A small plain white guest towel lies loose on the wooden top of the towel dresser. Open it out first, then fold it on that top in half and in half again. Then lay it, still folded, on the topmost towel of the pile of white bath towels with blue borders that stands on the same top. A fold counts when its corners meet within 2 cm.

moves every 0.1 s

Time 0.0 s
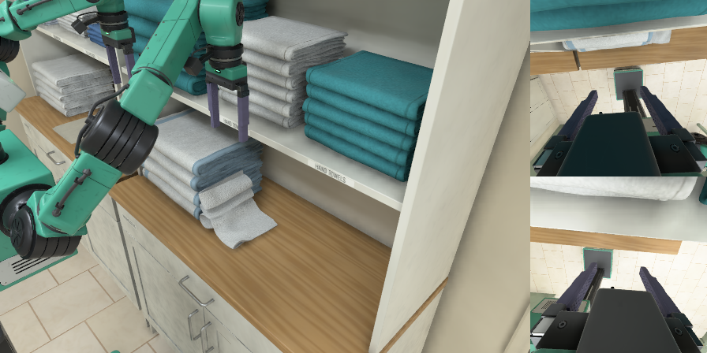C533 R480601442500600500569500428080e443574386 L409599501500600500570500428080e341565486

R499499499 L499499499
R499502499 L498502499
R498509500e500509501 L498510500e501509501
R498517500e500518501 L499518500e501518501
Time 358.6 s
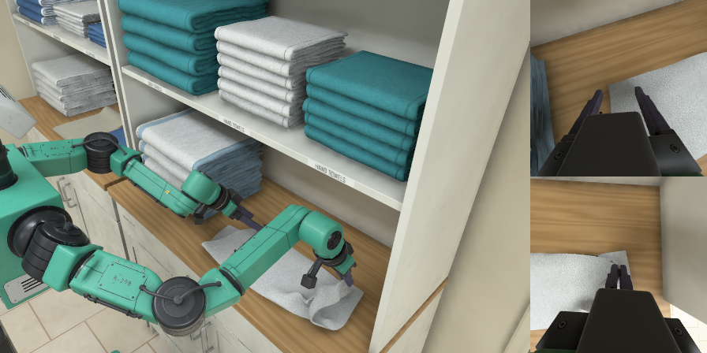C533 R548687420537588529564499423004e460649370 L493696483561574528545497411060e386642491

L505518503
L501516501500501499485
L499509499
L500502497499500499473
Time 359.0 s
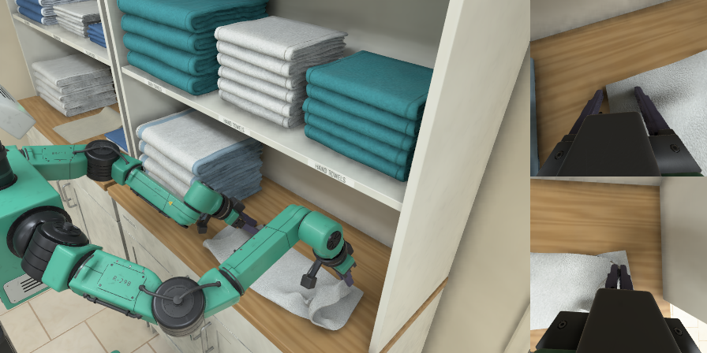C533 R548687420537588529564499423004e460649370 L495702483564572528544496410046e386646489

L500502496e503499495
L501502495499500500490
L502501494499500500490
L502501493499500500490
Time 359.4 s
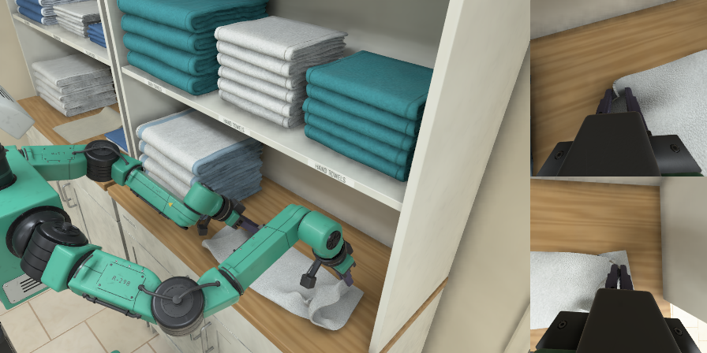C533 R548687420537588529564499423004e460649370 L495702481564571527544494410023e387645488

L502501492501500501490
L502501492504500503493
L502501492507500504493
L501501493509500504500
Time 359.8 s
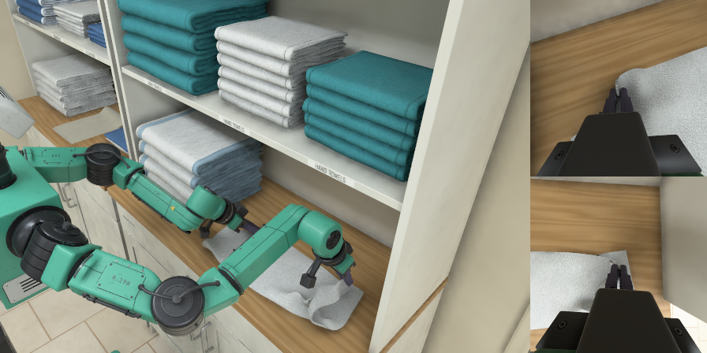C533 R548687420537588529564499423004e460649370 L497701479562572531544501410007e390645483

L500501495506500503500
hold
hold
hold
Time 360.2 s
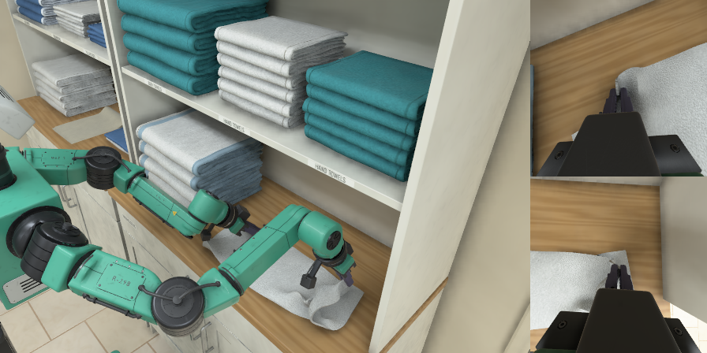C533 R548687420537588529564499423004e460649370 L497701477561571535544507411007e391645479

hold
hold
L498501499500500501500
hold
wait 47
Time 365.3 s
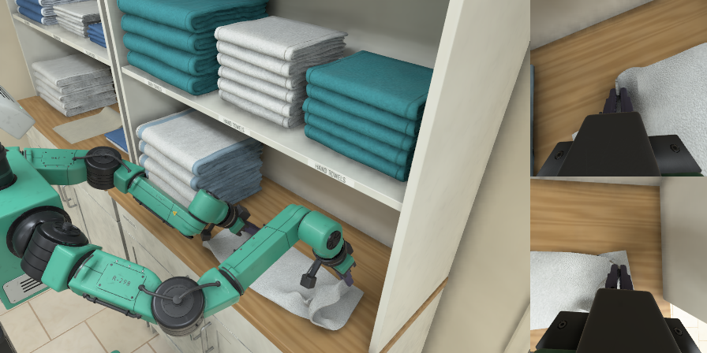C533 R548687420537588529564499423004e460649370 L497701477560571535544507411007e391645479

R499497499 L495492498497500501500
R498495499 L492482497494500501500
R497493499 L490476497493499501500
R496492499 L488475496494499501495
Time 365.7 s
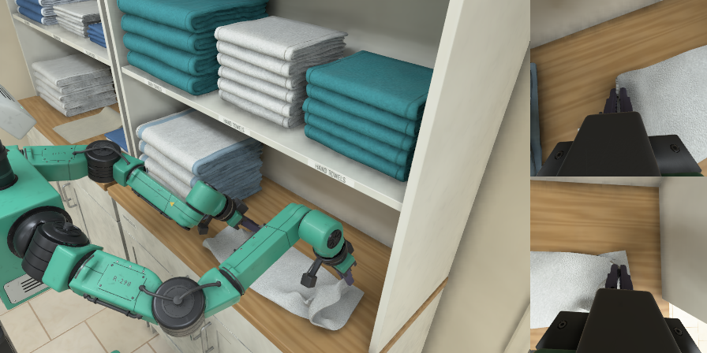C533 R548686420537588529564499423004e460648369 L495696476559574531545501411005e390642484

R495491497499499500500 L486475494494498502500e496485511
R493490496499498500500 L484476494495498504500e498483508
R491488494499497501500 L480477493495497506500
R488486492499497502500 L477478492496497507500
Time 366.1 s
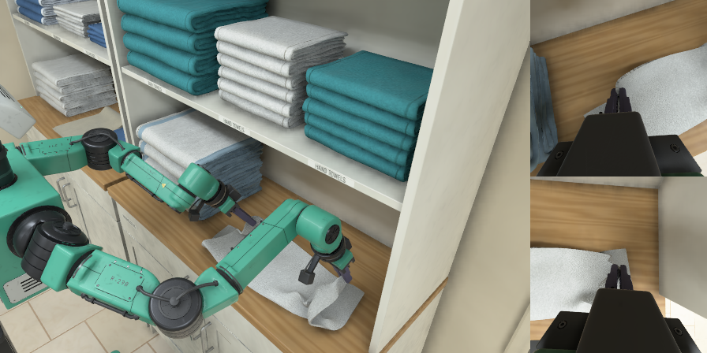C533 R546682418535589529565498424004e460647367 L489686474555579527547497412003e388636489

R486483492498497502500 L474478491496496507500
R485483491498497502500 L472478490496496508500
R484483491498496502500 L471479490496496509500
R484483490498496502500 L471479489497496510500
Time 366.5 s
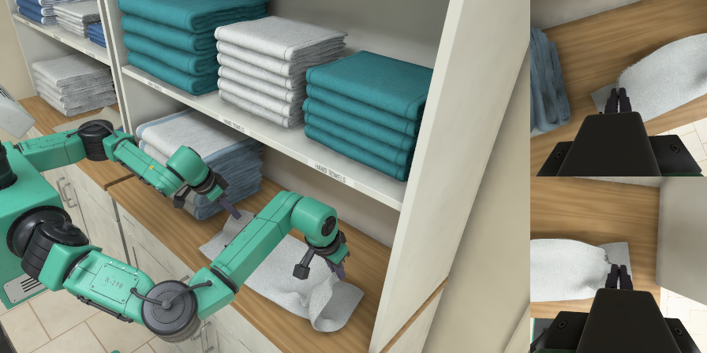C533 R540675414532591528569498427004e459644363 L478677469545586524552497415003e386631492

R483484489497496503500 L471481488497496510500
R482486488497496504500 L470484486496496509500e499488499
R480488486496496504500 L470487485496496509500
R478490484495497504500 L469489483496497509500
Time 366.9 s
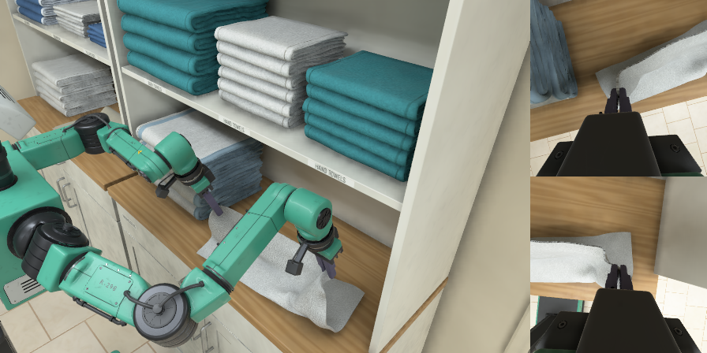C533 R533669409526593525573498431004e457641359 L466670464532592522557500418003e386626492

R476493482494497505500 L468491481496497509500
R475494481494497506500 L468494480495497509500
R475494481493496506500 L468495479495497509500e501494498
R477495482493497506500 L470495480496497509500e498485498
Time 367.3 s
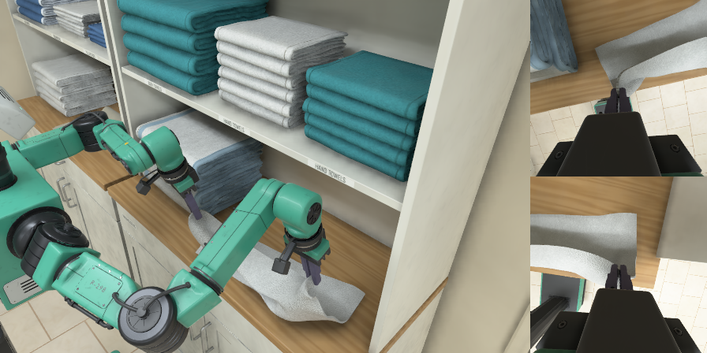C533 R524667401519597518575497434004e454637353 L454667455520597516559501420003e385624492

R484497489496498504500 L480496488
R493499496 L492499495
hold
hold
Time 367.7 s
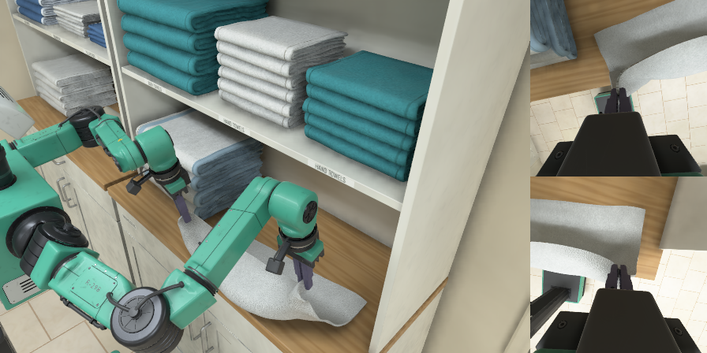C533 R520666398515598514577498436004e453635351 L449666452515598515560503420003e385621492

hold
hold
L497499500
hold
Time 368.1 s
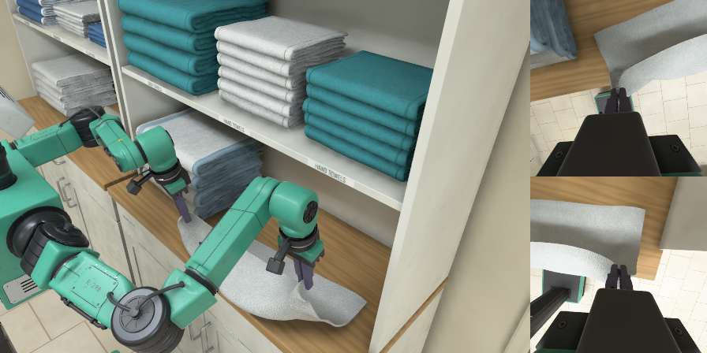C533 R520666398515598514577498436004e453635351 L449667452515598515560503420003e385621492

hold
hold
hold
L498499499
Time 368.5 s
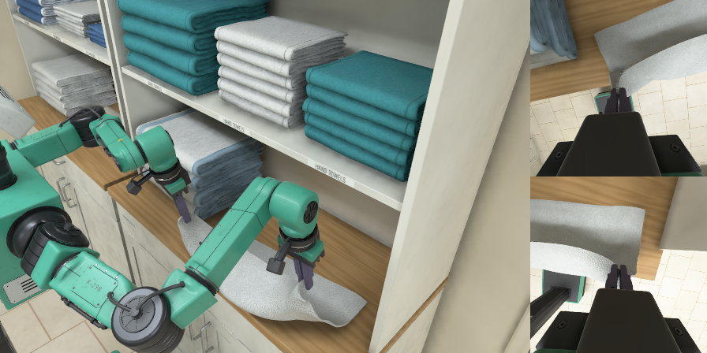C533 R520666398515598514577498436004e453635351 L449667452515598515560503420003e385621492

hold
hold
hold
R509506508503501497500 L509506508502500496500
R519512516505502495500 L518513516505501491500
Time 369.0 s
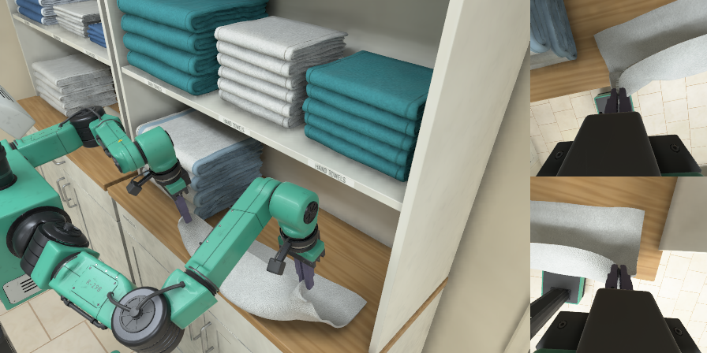C533 R522667400516597516576498435004e454636352 L450667453517597516560503420003e385622492

R523517519506502494500 L522517519506501489500
R523518519506502494500 L521519519506502489500
R521519518506502494500 L519520517506502490500
R519520517506502494500 L517520516506502490500
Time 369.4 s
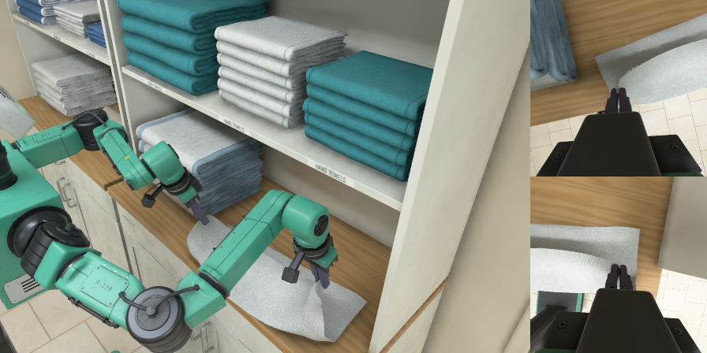C533 R532675408524594523574498432004e456641356 L460676461531592524559501419003e384626495

R517521516505502495500 L516520515506502490500
R516521515504502496500 L515521514505502491500e499509503
R514520514504501496500 L514521513504502493500e500508501
R513519513504501497500e502507509 L512520513504501493500
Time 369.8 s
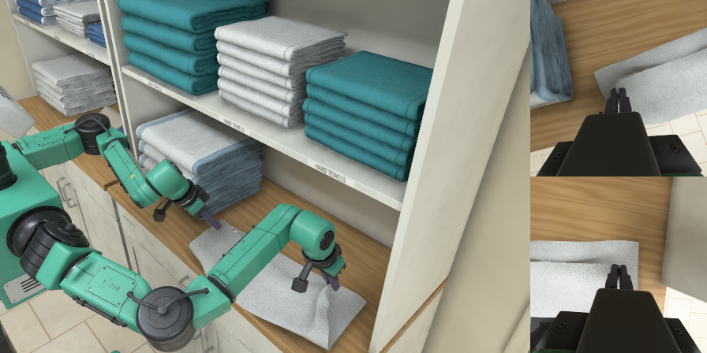C533 R539685414529591529572499431004e458646361 L467685467543585530556501417003e383629496

R511519512503502497500e503508511 L510518512503501494500
R510517512503502497500 L509517511503501495500
R508517511502502498500 L509517511503501495500
R508515510502502498500 L508516510502501495500
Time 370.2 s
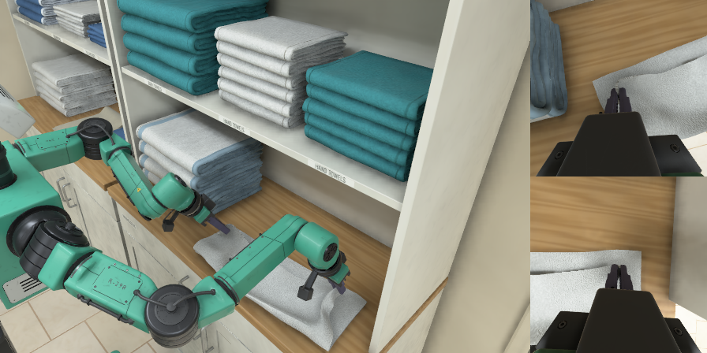C533 R544693419532589532571500429004e459649365 L472693472549580533555501417003e383633496

R505509506 L504510507
hold
hold
hold
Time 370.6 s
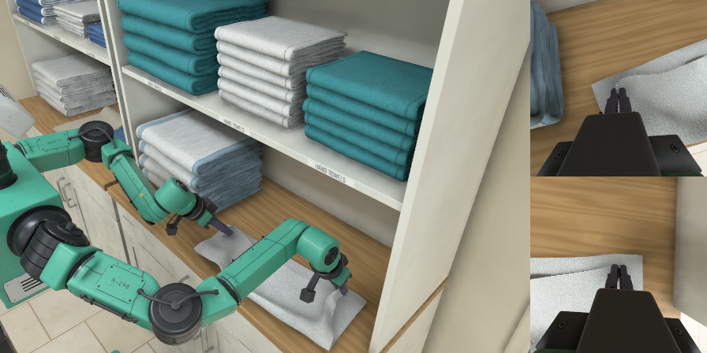C533 R546696421534588532570500428004e459651367 L473696474552579533555500416003e383635497

hold
R498499501
R495495498 L497495499500500501500
R486484490499500502500 L492484496500501505500
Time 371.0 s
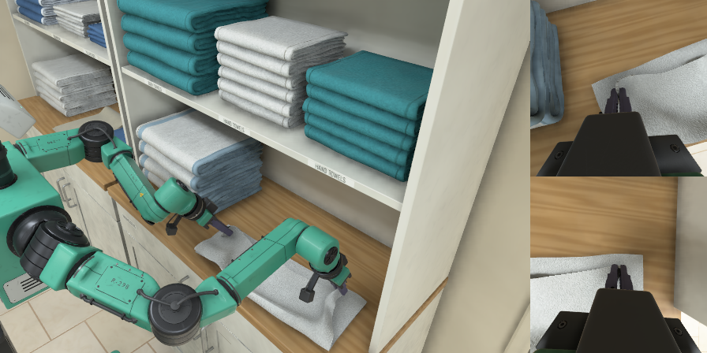C533 R545695421534588532570499428004e459650366 L473695474551579533555500416003e383635497

R477474483498500503500 L488474494499502509500
R473470480498500503500 L485471493498503510500
R473470480498500503500 L485471493498503510500
R474471481498500503500 L486471494499503511500
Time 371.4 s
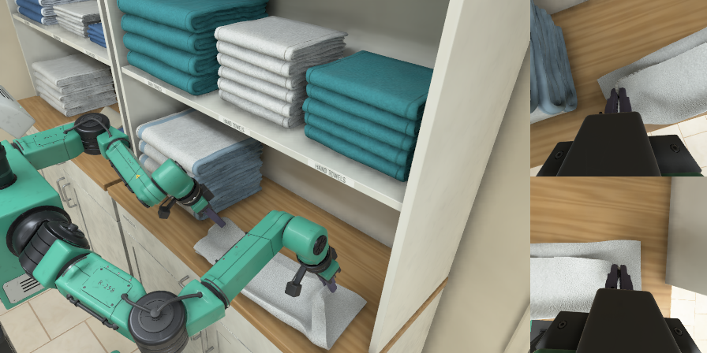C533 R536684413532590530570499428004e455642355 L468684471542586529551505414003e383629497

R474471482498500503500 L486471494499502511500
R473468482498500503500 L484470493498502510500e501482494
R472465483498500503500 L481467493497502510500
R471462484 L478463492495502510500
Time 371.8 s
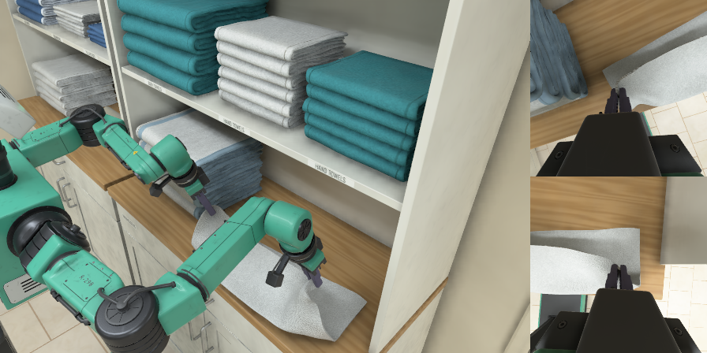C533 R525671406529592527569499428004e449629345 L462671468529592525547509412003e383621495

R471460485e480474485 L476460491494501510500
R471457486501500500500 L474457491493500509500
R471454487502500499500 L473456490493500508500e494479497
R472453487504500497500 L473454489493500506500e490471496
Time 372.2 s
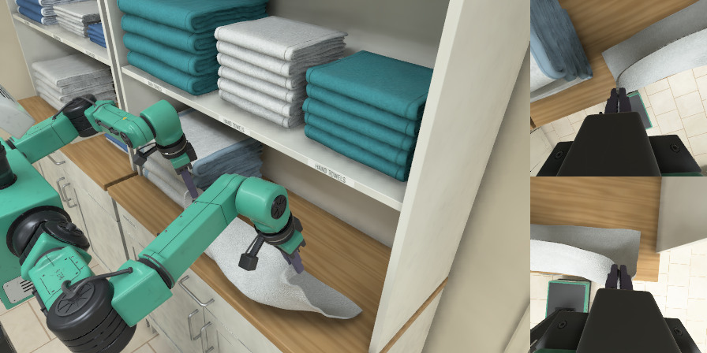C533 R514654400530591528569499428004e438617339 L452654464518597516545506411003e381614495

R474452487506500495500 L474452488493500504500e486465494
R476450486508500493500 L476451486493501502500e483466493
R478451485508500492500 L478452485493501500500e482469493
R479455483508500490500 L479456484493500498500e485477495
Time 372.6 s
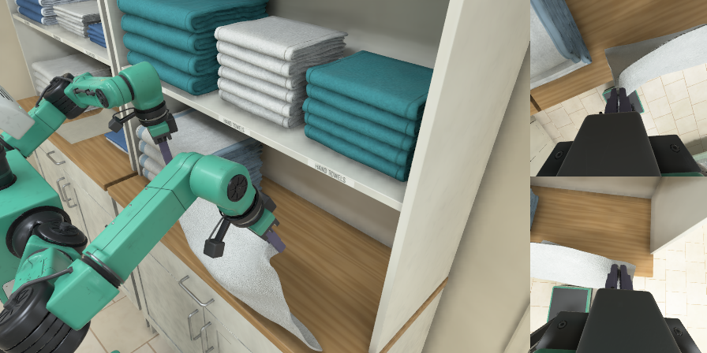C533 R504634394539584537569499428004e425613333 L442634458515599506544499410003e374599492

R480463482507500490500 L480464483493500498500e489485497
R480476483503501492500 L481478483494500500500
R483492485498501496500 L483493485495500502500
R488509489494501500500 L488510490497501504500
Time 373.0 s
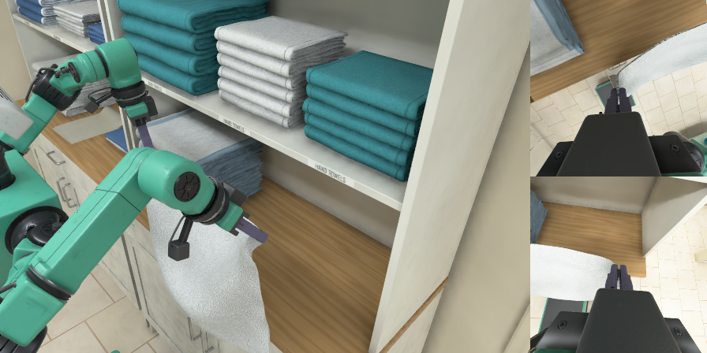C533 R496624386549578540568495427004e414615328 L434624450516599498544491411003e370595492

R494524495491502504500 L494525495498501506500
R501536502490502508500 L501537502500500507500
R508543508490501511500 L508543509502500506500
R514545513491500511500 L514545514503500504500
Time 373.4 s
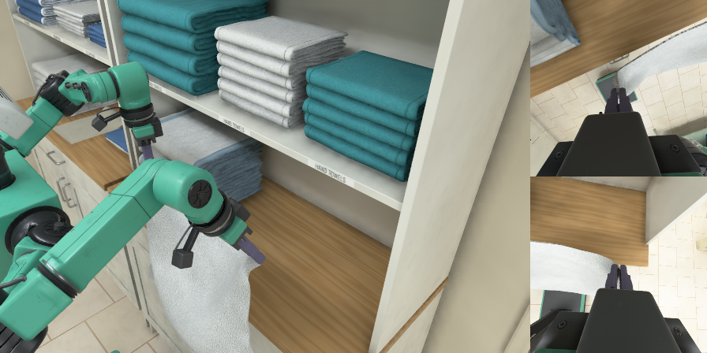C533 R497638387540587528568493427004e416613330 L434638451506600498544495410003e373601494

R518544518493500509500 L518544518504500502500e509515502
R521540522495500507500 L521541521506500499500
R523535524498500505500 L524537525508500495500
R527531527500500502500 L527533528509500492500
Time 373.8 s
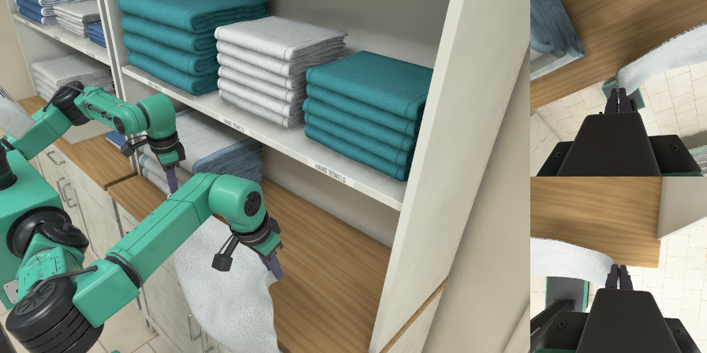C533 R506656395528594522569496428004e433615336 L444656460506600505544502410003e377607495

R530529530502500500500 L529530530510500490500
R532528532 L531528532510500489500
R533526533503500498500 L533527533510500489500
R533525533503501496500 L534525533511500488500
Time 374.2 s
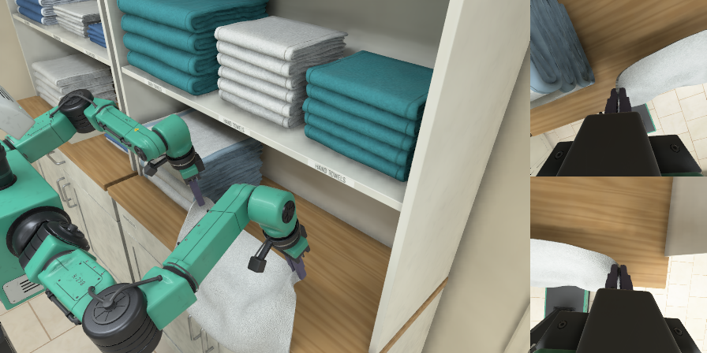C533 R520669409527593524570498428004e449630346 L457669473519596519545508411003e379613496

R533523533503501493500 L533523533511500488500
R533520534503501490500 L533520534510500489500
R534517534504501488500 L533518534510501489500
R534515534504502487500 L533516533510500489500
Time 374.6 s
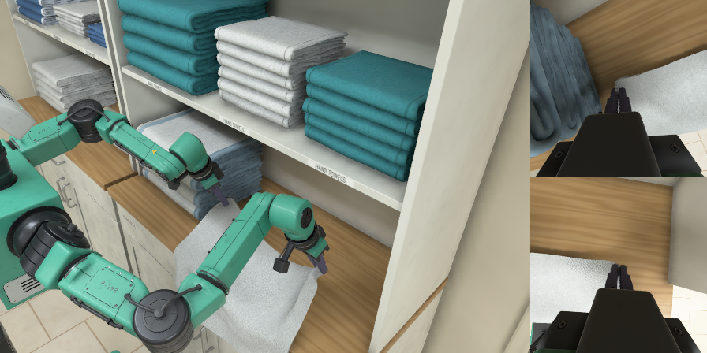C533 R534679423536589528569495428004e457646360 L472679487532589532547514413003e382620495

R534513533504502486500 L533514532511500488500
R533512532504501487500 L532513531511500488500e509515490
R532510531505501489500 L529512530512500487500
R531508530505500490500 L527509529512500486500
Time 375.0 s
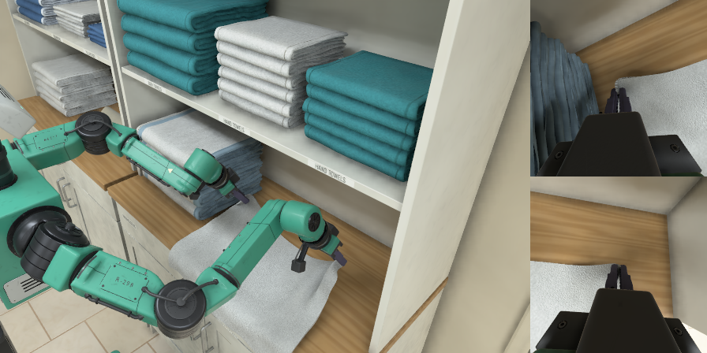C533 R548686436549581532566489426004e460654373 L485686500545577545550520416003e386627491

R530507529506500491500 L526509527513500486500
R530506529506500492500 L526508526513500486500
R525505524505500493500 L521505520512501487500
R514500513 L510501511e501519494
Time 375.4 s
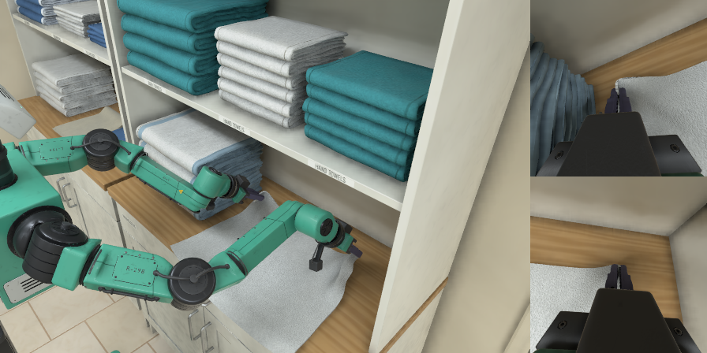C533 R560691448556574538566488426004e461654389 L496691510558559557554525419003e389637486

hold
R499495499
L498497500501500499500
hold
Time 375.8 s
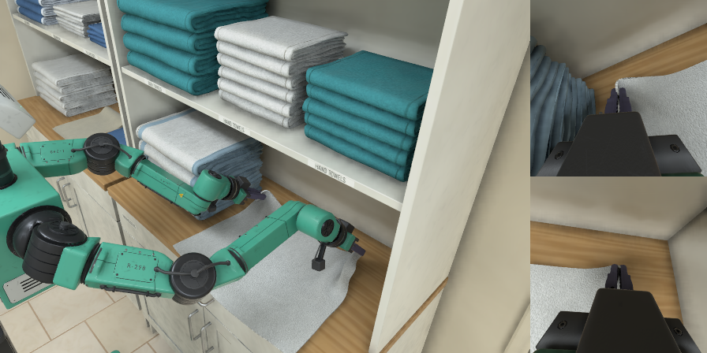C533 R561690449557572539566488426004e461654391 L497690511560556557554526420003e389639487

hold
hold
hold
R498497499
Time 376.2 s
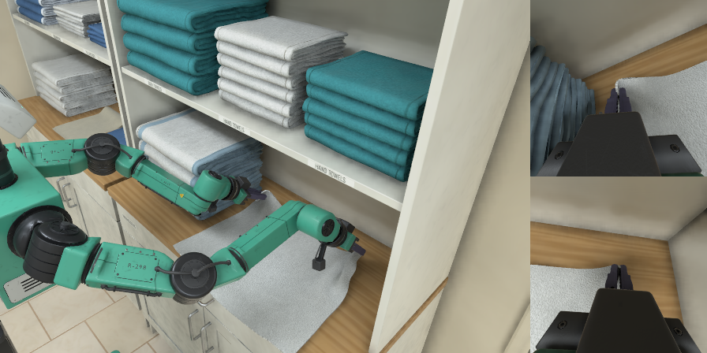C533 R562690449557572539566488426004e461654391 L497690511560556558554526420003e389639486

hold
R498498500
hold
hold
R503499496498502496500
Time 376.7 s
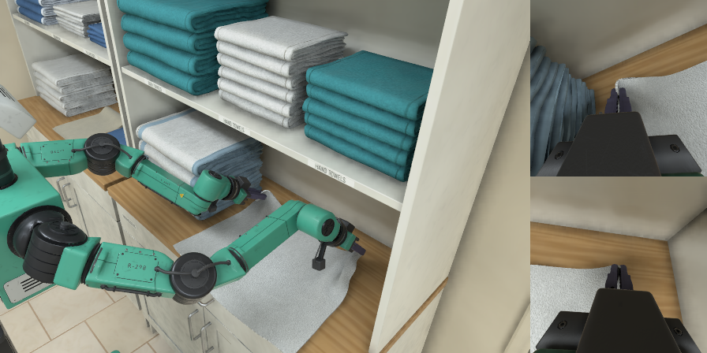C533 R562690449558572539565487425004e461654391 L497690511560556558554525420003e389639486

R509499492496503493500
R511499491495504491500 L498499500
R511499492495504492516 L498499500500500500517
R506499495497502495500 L498498500
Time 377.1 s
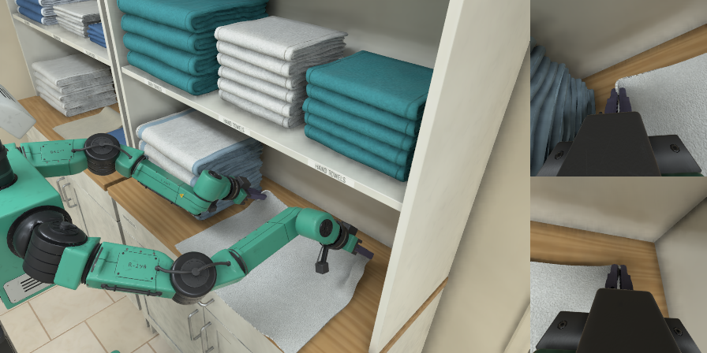C533 R567690446567568531560476424004e461655392 L497690511560556557553525419012e389639486

R501497498499501497536 L498497500500499500537
R498497499 L498497500
R498496499500500499540 L498497499500500500520
R498496500500500500522 L498497500
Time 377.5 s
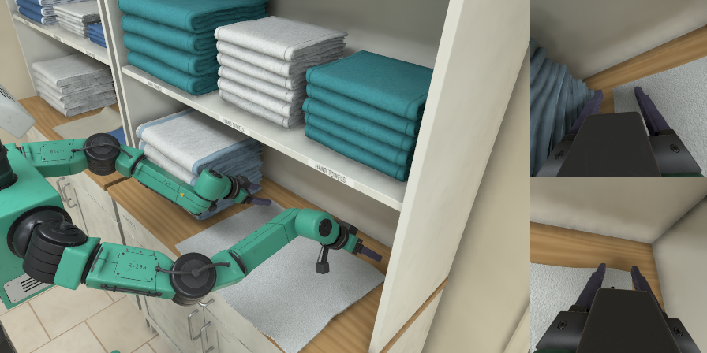C533 R567690445568567531559474424059e461655391 L497690511559556558554525420060e389639486

R497496499 L497496499
R493492493500502501500 L492492495500501501500
R488487486501503502500 L487487490500502502500
R485484483501504502500e500498475 L484484487500503502500
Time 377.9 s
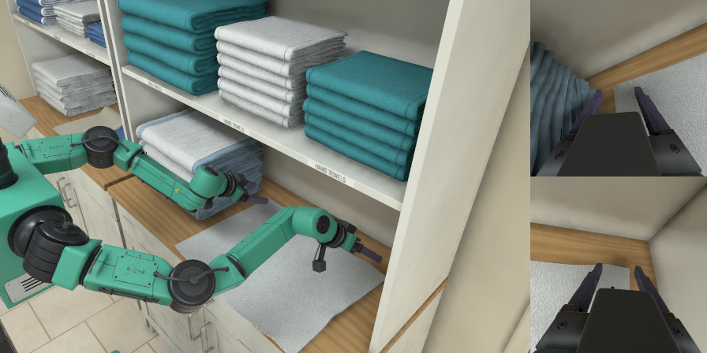C533 R564686442568568529557476422060e461655387 L494686508559557556552527419060e388636490

R486485483501504502500e500497478 L484485487499503502500
R491491489 L489490492
R496497497
hold
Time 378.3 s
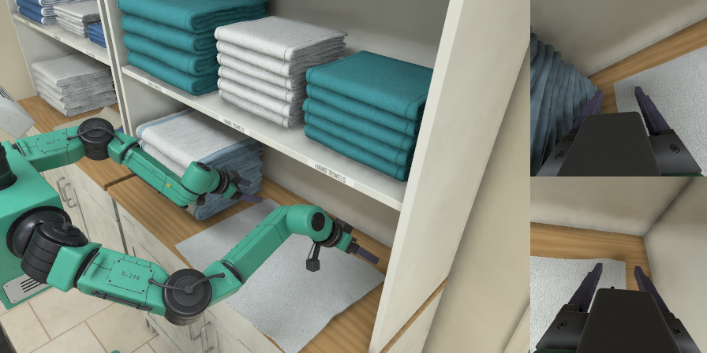C533 R562683438567569527555477420060e461655380 L491683505560559555550527417060e385632494

hold
hold
hold
R482499481502511507500 L484500484499507508500e493488508
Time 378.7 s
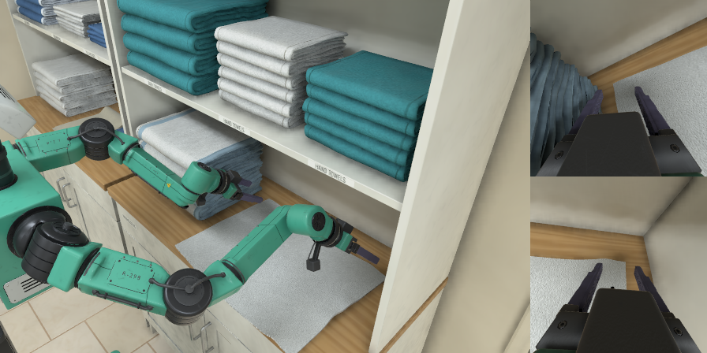C533 R561683438567569527554479419060e461655380 L490683505560560554548527417060e385632494

R466500462505522513500 L469501468497515516500e486478516
R458499454506526516500 L461500461496518518500e484478517
R459500455506527517500 L461501462496518519500e486484513
R462503459505527517500 L463503465495519519500e489486509
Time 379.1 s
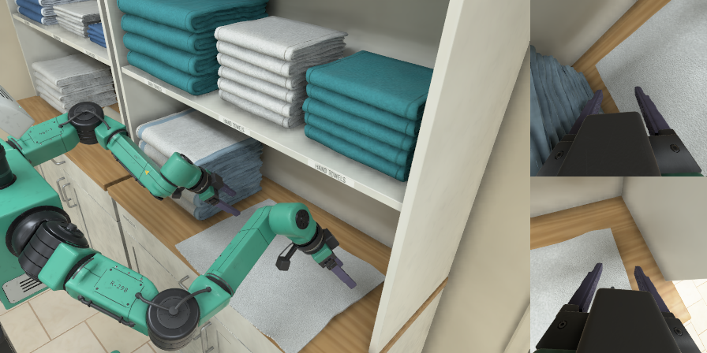C533 R545683419557582510523496403060e458653366 L475684489554577535517531406060e379623501

R464506462505527517500 L465506469495519520500e491488506
R466506466505527518500 L466507472495518520500e494490503
R467506468506527518500 L466507474496518520500
R468507470506527517500 L467508477496519519500
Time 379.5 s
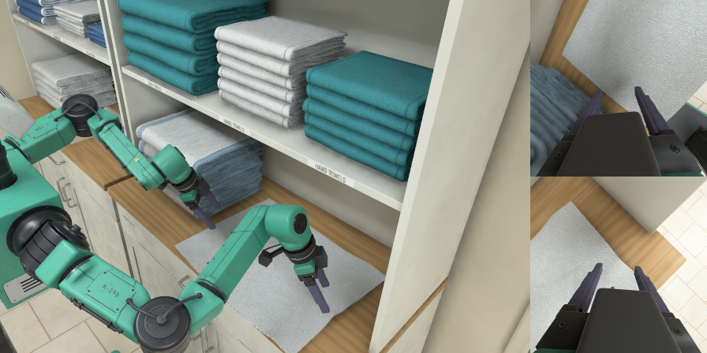C533 R532686405537593499484505401060e456650359 L462687477537591518484525405060e375619503

R470508471505527517500 L468508479495519519500
R470508473505527517500 L468508480495518520500
R470508474506527517500 L467508481496518520500
R470508474506527517500 L467508481496519519500
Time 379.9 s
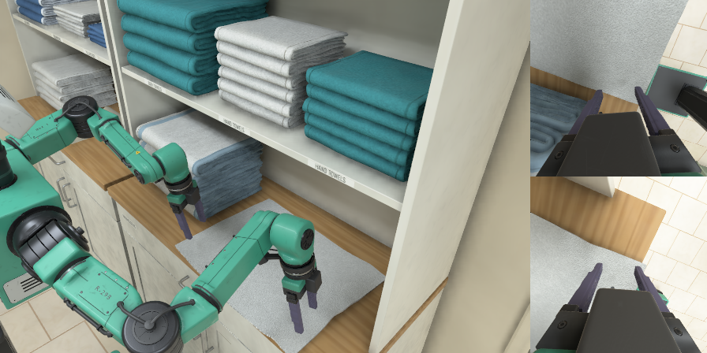C533 R520690394513599497446505416060e453647354 L449690469514599504454510412060e376620503

R472507475506525516500 L469507482496518518500
R481503484503516511500 L480504488497511512500
R491500494501506505500 L491501495
hold
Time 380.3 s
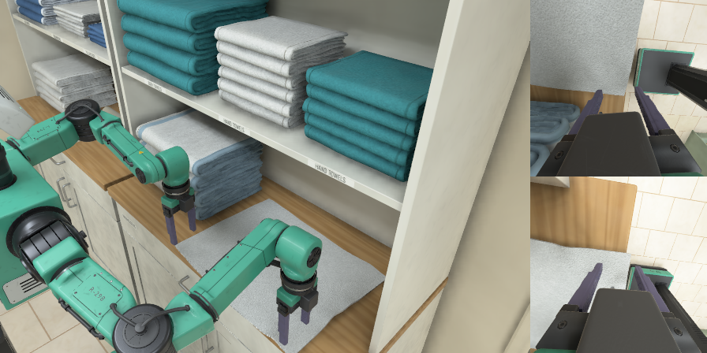C533 R515692389500600500431500428060e451644350 L442692465500600500441500419060e377622502

R497499500
hold
hold
L499499500
hold
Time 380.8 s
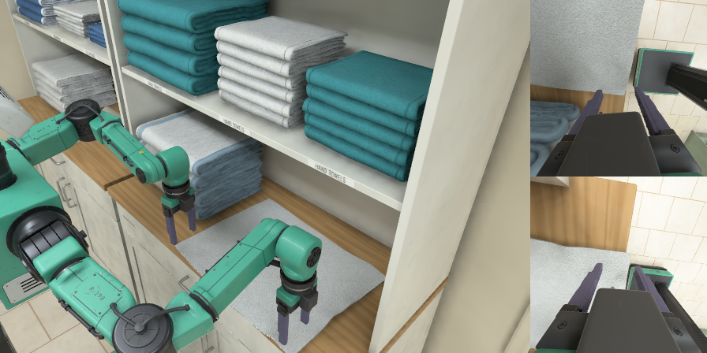C533 R515692389500600500431500428060e451644350 L442692465500600500442500419060e377622502

R498500500 L500500501
L500500501
hold
hold
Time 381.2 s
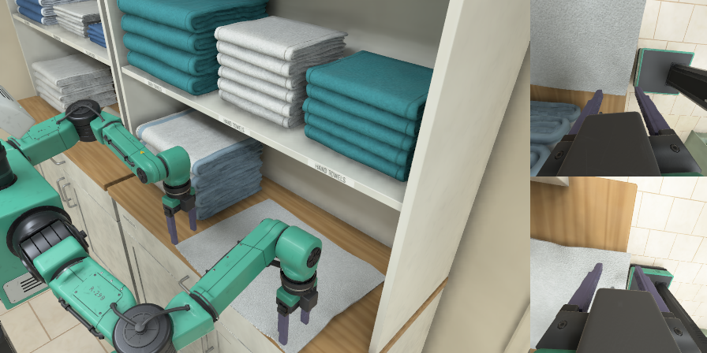C533 R515692389500600500431500428060e451644350 L443692465500600500442500419060e378622501

R497506499497501503500 L500506500497506503500
R497513499494502505500 L501513501494511505500
R498515501494502506500 L501516501493512506500
R498515502495502505500 L501515501495510505500e507509493
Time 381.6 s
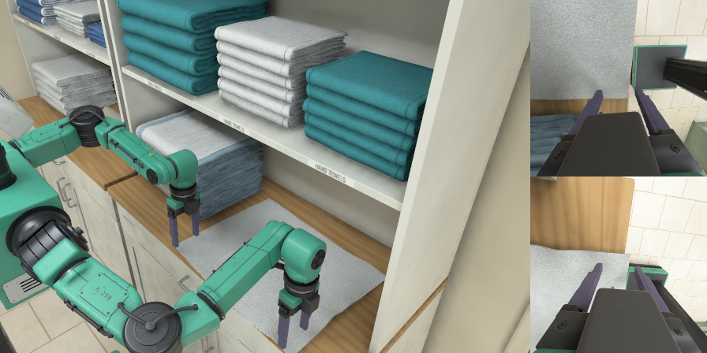C533 R514697389494600494430491430060e454649355 L443697465494600493432491427060e380626500

R498513501496501503500 L500513500497507503500
R498511499 L499511500498504501500
R500506501499501500500 L499506501
R503502504 L501502503
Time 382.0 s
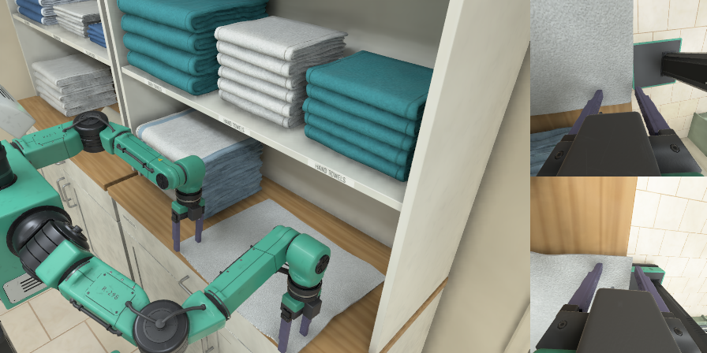C533 R514701389490599491429487431060e455652359 L444701466490599490428486432060e381629499

R506501507 L503502504
R507501507 L504501504
R507501507 L504501504
R506501507 L504501504
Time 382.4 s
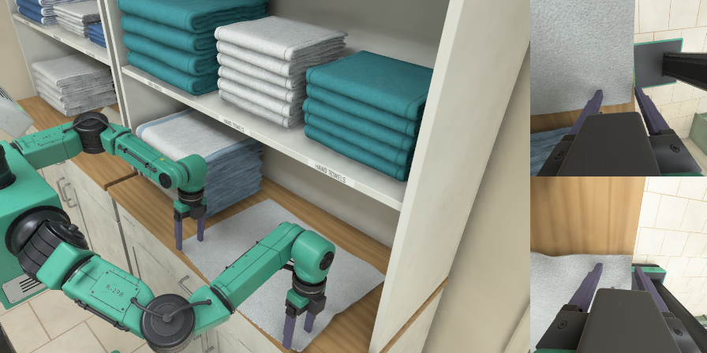C533 R517701392490599491429486431060e457653364 L445701467490599490428486432059e382629498

hold
hold
hold
hold
